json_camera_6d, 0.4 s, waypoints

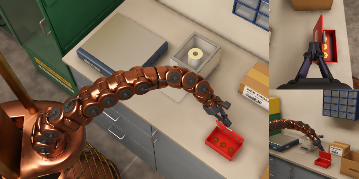R 402 146 1648, 61 71 35, -62 71 -35, 0. Camera 2549, -9 -51 -86
{"arm": {"position": [0.402, 0.146, 1.648], "rotation": [0.493, -0.002, -0.870, -0.616, 0.706, -0.350], "gripper": 0.000}}

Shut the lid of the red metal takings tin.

{"arm": {"position": [0.393, 0.166, 1.641], "rotation": [0.543, 0.021, -0.839, -0.590, 0.721, -0.364], "gripper": 0.001}}
